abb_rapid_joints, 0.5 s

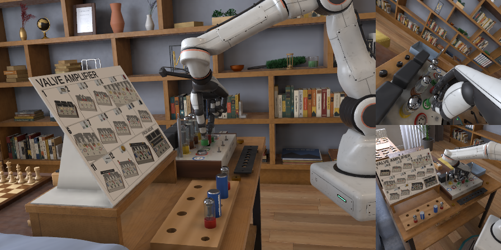R joints 8 11 104 -65 96 90, 515 -198 913, 1 -1 -100, -42 -91 1, 12, tips 21 48 176, 34 83 178, 8 78 177, -14 61 79, -32 60 72. Torso joints 377. Base. Camera 699 1028 1178, -10 -98 -20, -99 12 -6
MoveAbsJ [7.5,10.7,103.8,-65.4,95.9,90.0], vmax, fine, tool0;
g_MoveTo 11.7;
Set_thumb [20.9,47.7,176.1];
Set_index [34.0,83.1,178.3];
Set_middle [8.1,78.3,177.0];
Set_ring [-14.2,61.2,79.1];
Set_little [-31.7,59.7,71.7];
Set_torso [377.1];
Set_base [0.0,0.0,0.0];

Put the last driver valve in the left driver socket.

MoveAbsJ [6.7,10.5,105.5,-65.9,94.2,92.0], vmax, fine, tool0;
g_MoveTo 0.0;
Set_thumb [23.9,66.2,170.8];
Set_index [30.9,67.6,172.8];
Set_middle [8.0,71.8,174.4];
Set_ring [-14.5,61.6,79.2];
Set_little [-31.3,60.1,71.8];
